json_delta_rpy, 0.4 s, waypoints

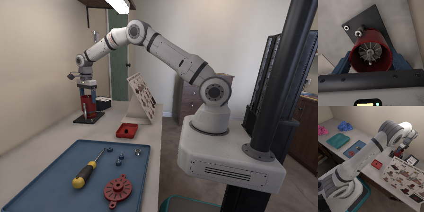R 742 -125 898, 0 0 -100, 98 -22 0, 80. Base. Camera 156 613 1164, 19 -93 -31, -97 -22 6

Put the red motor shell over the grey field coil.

{"arm": {"position": {"x": -1.4, "y": 0.0, "z": -10.3}, "rotation": {"roll": 0.1, "pitch": -0.1, "yaw": 0.0}, "grip": 0.63}}
